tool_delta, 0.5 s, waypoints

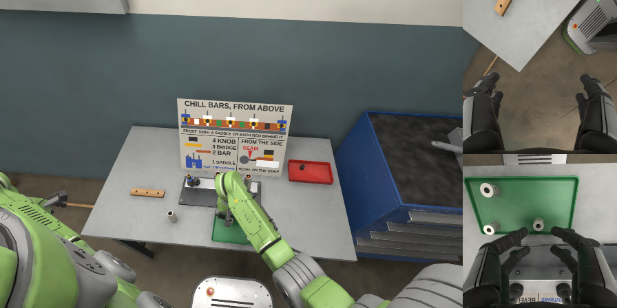R -2 839 296, 1 100 0, -100 1 8, 35, tips 18 -25 147, 18 26 147, -18 26 147, -18 -26 147. L -499 637 181, 0 100 0, 58 0 -82, 126, tips 18 74 147, 18 -74 146, -18 -74 147, -18 74 147. Base. Head 5 55. Camera 1656, 0 82 57, 100 0 0

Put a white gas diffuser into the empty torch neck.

R501499516499500500501t500500500i500500500m500499500r500500500 L500500500t500500500i500501500m500500500r500500500 B500500500
